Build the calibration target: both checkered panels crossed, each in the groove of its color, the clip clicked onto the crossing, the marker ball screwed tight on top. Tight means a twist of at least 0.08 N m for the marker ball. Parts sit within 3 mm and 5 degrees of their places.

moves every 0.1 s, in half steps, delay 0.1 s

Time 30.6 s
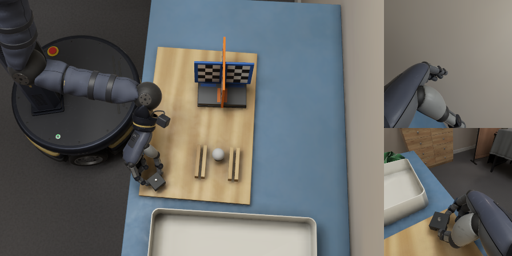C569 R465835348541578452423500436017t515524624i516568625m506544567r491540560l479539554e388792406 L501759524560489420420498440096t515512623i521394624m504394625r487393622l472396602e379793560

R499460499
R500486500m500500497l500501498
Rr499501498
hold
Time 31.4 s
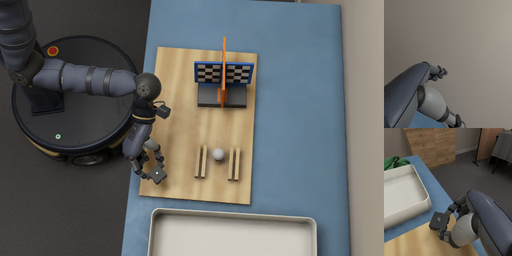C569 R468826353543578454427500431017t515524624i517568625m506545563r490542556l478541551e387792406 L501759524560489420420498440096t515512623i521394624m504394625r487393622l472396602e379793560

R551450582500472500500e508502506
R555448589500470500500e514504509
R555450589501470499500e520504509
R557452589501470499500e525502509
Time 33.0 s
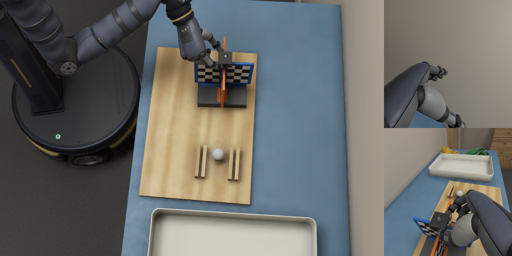C569 R509803419564577497494502400017t516525624i516569626m506545563r490543556l478542551e411792413 L501759524560489420420498440096t515512623i521394624m504394625r487393622l472396602e379793560

hold
R497502500497498500500
R494506500496496501500
R496508498497498500500
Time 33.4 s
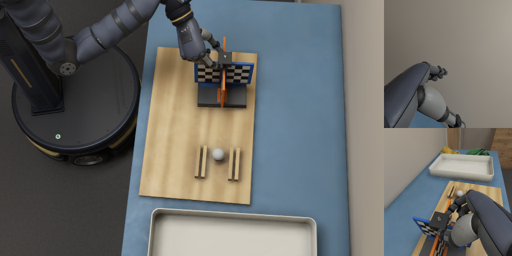C569 R509804419564577497495500400017t516525624i516569626m506545563r490543556l478542551e410792412 L501759525560489420420497440096t515512623i521394624m504394625r487393622l472396602e379793560

R499508499t505534487
R500508500
R499508501
R499510501
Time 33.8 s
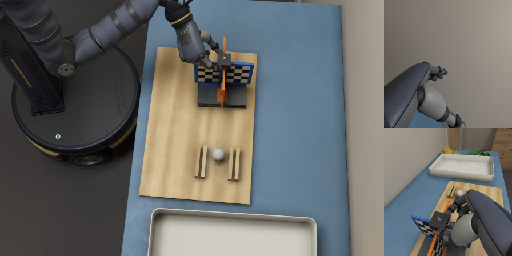C569 R508805418564577497495500400017t517524624i516569625m506545563r490543556l478542551e409792412 L501759525560489420420498440096t515512623i521394624m504394625r487393622l472396602e379793560

R500510500
R500506500
hold
hold
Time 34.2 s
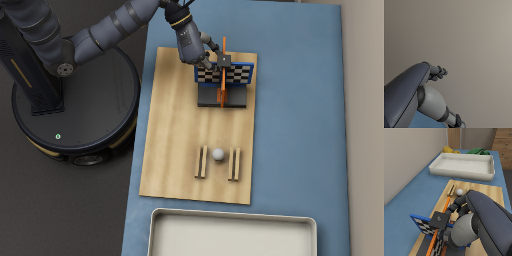C569 R508807419564577497495500400017t517525624i516569625m506545563r490543556l478542551e409792413 L501759524560489420420498440096t515512623i521394624m504394625r487393622l472396602e379793560

Rt503526491i503473490
Rt501509498i501490498
Rt500499500i500501500
Rt500498500i500502500
Rt500497500i500503500
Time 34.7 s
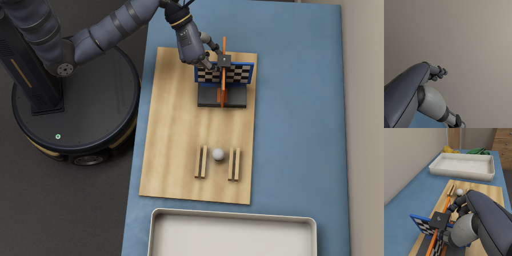C569 R508807419564577497495500400020t517522624i517570626m506545563r490543556l478542551e409792413 L501759524560489420420498440096t515512623i521394624m504394625r487393622l472396602e379793560

Rt500497500i500504500
Rt499496500i499504500m500499505r500498504l501498502
Rt499498500i499502500m500498507l501497503
Ri499500500m500498508r500498507l500499504
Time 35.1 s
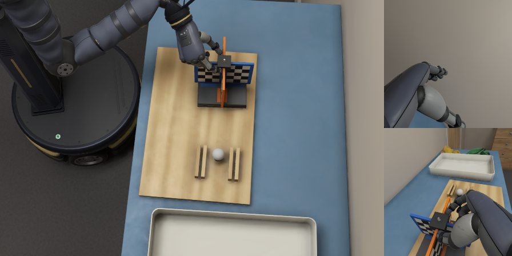C569 R508807419564577497495500400026t516519624i516575626m506544566r490542558l478540552e409792413 L501759524560489420420498440096t515512623i521394624m504394625r487393622l472396602e379793560

Rt499501500m500500506r500500504l500499503
Rr500500502
R499490499m500501502r500500502l501500502
R500482500l501500502
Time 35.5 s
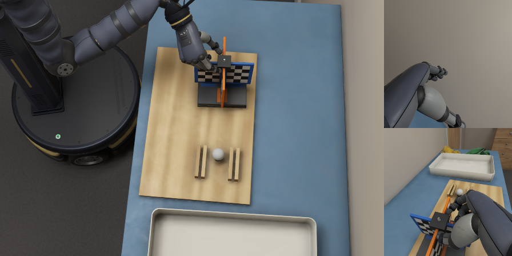C569 R508807419564577497495500400025t515519624i515574626m506543573r490541562l478539556e409792413 L501759525560489420420498440096t515512623i521394624m504394625r487393622l472396602e379793560

R506482500m500500501r500500502
R511488500r500500502l500500502
R508494500
Rr500499501l500500502
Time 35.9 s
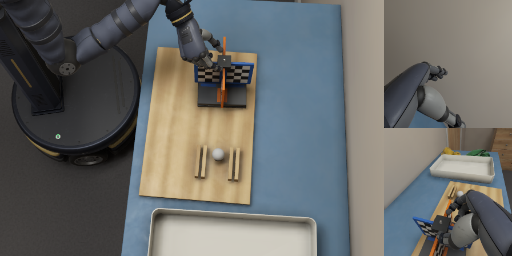C569 R510803419564577497495500400025t515519624i515574626m506543574r490541565l479539558e411792413 L501759525560489420420498440096t515512623i521394624m504394625r487393622l472396602e379793560

Rr500499501
hold
Rt500504500i500495500
R503500500t500512500i500487500
R506500500i500487500
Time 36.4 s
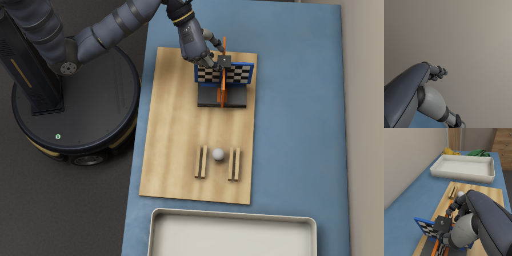C569 R510803419564577497495500400021t515521624i515572626m506543574r490540566l479539560e411792413 L501759524560489420420498440096t515512623i521394624m504394625r487393622l472396602e379793560

R508500500t500511500i500493499
R506500500t499504500i500495499
R503500500t500503500i500498500
Rt500505498i501492498m500500499r500500499l500500499
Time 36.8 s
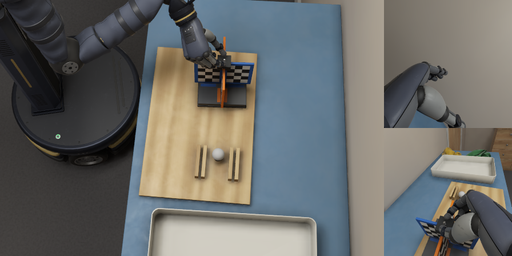C569 R511803419564577497495500400004t515533625i516561625m507543574r490540566l479539560e412792414 L501759525560489420420498440096t515512623i521394624m504394625r487393622l472396602e379793560

Rt500501500i500499500m499500500r500501500l501500500
Rr500501500
R500506500m500500501r500500501
R500512500
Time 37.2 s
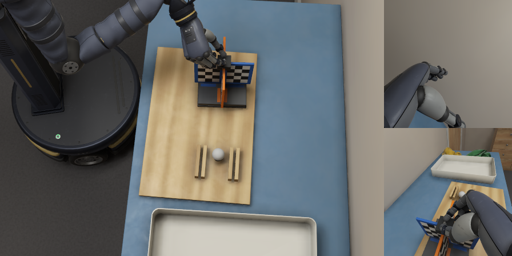C569 R511803419564577497495500400002t515534624i516558625m506544574r490541566l479539560e412792414 L501759524560489420420498440096t515512623i521394624m504394625r487393622l472396602e379793560

R499518499
R499526499i500501500
R500534500t498500500e494500494
R500540500t497500500r500500499
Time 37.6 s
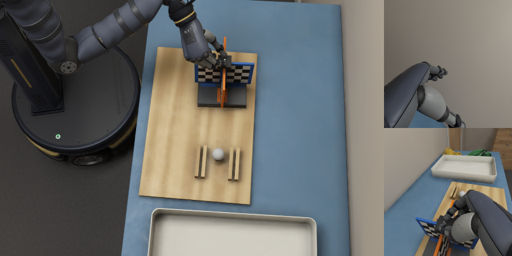C569 R511804419566575497495500400002t518534624i517559625m506543575r490540567l479539560e411792413 L501759525560489420420498440096t515512623i521394624m504394625r487393622l472396602e379792560

Rt495500500i498502501
R503538500i498502501
Rt494499500
Rt493500500
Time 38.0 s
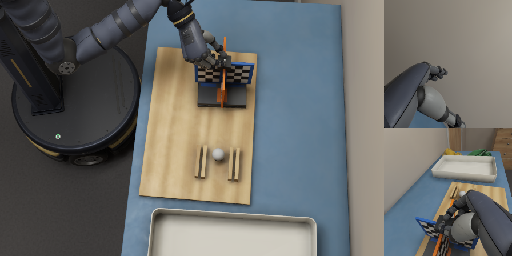C569 R511804419567574496495499400002t518534624i517558625m506543575r490540566l479539560e411792413 L500759525560489420420498440096t515512623i521394624m504394625r487393622l472396602e379792560

R503534500t492495500i496508501
R503516500t492485499i496518500
R503492500t491473499i495530499
R504468496t492466498i496536498
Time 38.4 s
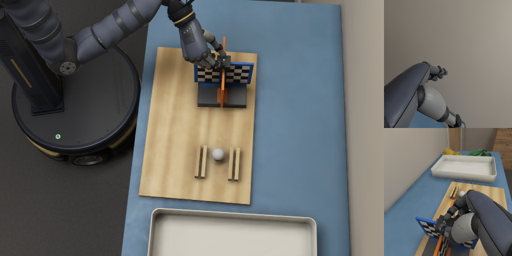C569 R511803419565576497496500400019t512523624i515570625m506544575r490540566l479539560e412792413 L501759525560489420420498440096t515512623i521394624m504394625r487393622l472396602e379793560

R502450487t500483500i497530497
R498448477t504498500i501503500e516492482
R495460472t505505501i503491502
R498480480t503505501i503488503
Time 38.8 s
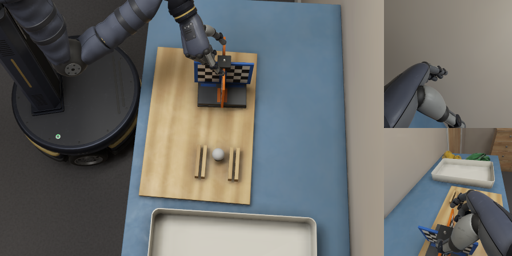C569 R511794415564577497495500400044t514508624i513590624m506544575r490540566l479539560e415791411 L501759525560489420420498440096t515512623i521394624m504394625r487393622l472396602e379793560

hold
R501500499
Ri500499500
hold
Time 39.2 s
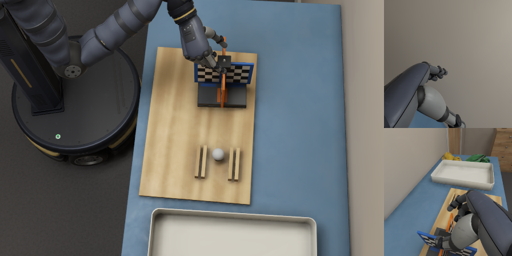C569 R511793414564577497495500400038t515510625i515584626m506544575r490540566l479539560e415790410 L501759525560489420420497440096t515512623i521394624m504394625r487393622l472396602e379793560

Rt500498500i501503500m500500504
Rt500491501i503511501m499505522
Rt500483500i505517500m498528543
Rt500481498i506515499m498552543
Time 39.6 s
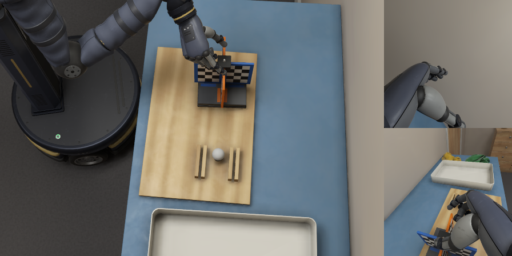C569 R511793414564577497495500400056t515501626i518595627m505549599r490540566l479539560e415790410 L501759524560489420420498440096t515512623i521394624m504394625r487393622l472396602e379793560

R500500500i506511498m499552527
Rt500493498m503537507
Rm502517500
hold
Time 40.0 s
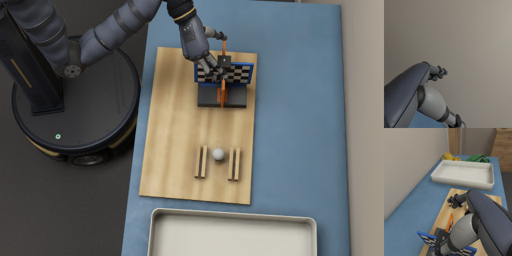C569 R511793414564577497495500400096t515488623i523605625m506604625r490540566l479539560e415790410 L501759524560489420420498440096t515512623i521394624m504394625r487393622l472396602e379793560

hold
R500504492503486503500t500512501i500493500m500492500
R500506483504472507500t500517502i500488501m500487501
R499508473505460509500t500515501i500488500m500488500
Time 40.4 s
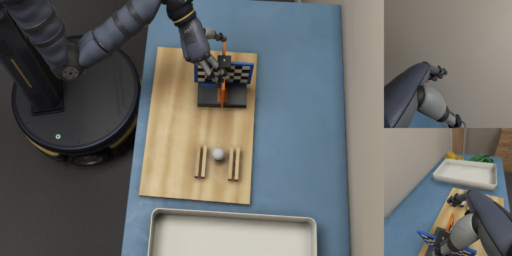C569 R511794412562578504505501400085t515498624i523597626m506599625r490540566l479539560e413790406 L501759525560489420420497440096t515512623i521394624m504394625r487393622l472396602e379793560

R499512467505452509500t500512500i500489500m500488500e465478420
R501512466504448510500t500504500i500490500m500489500e465470412
R502510468504448513500t500505500i500495500m500495500e472462416
R502510470504448513500t500501500i500501500m501500500e479456417
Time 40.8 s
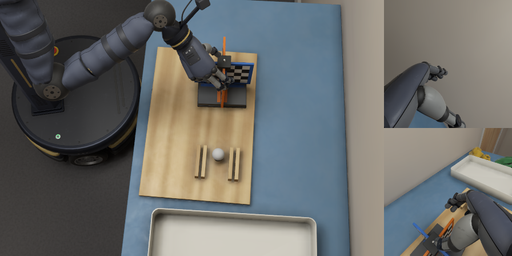C569 R511797406549583528541506409063t515507624i523585625m506585626r490540566l479539560e406784389 L501759524560489420420498440096t515512623i521394624m504394625r487393622l472396602e379792560

R502510470503448511500t501510500i500497500m500497499r500500499l500500499
R504512469500448511500t500502500i500498500m500497500r500500501l499500500
R504512469500448511500t500508500i500494500m500495500r500500499l500500499
R504512469498448513500t500497500i501500500m500500501r500500501l500500501
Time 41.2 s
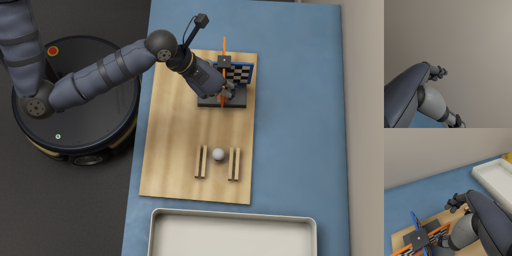C569 R511799401527586543572512431054t515513625i523583625m506583625r490540566l478539559e404773373 L501759524560489420420498440096t515512623i521394624m504394625r487393622l472396602e379793560

R503512472497448511500i500501500m500501500
R505512473495448513500
R505512473494448511500
R505512473493448510500
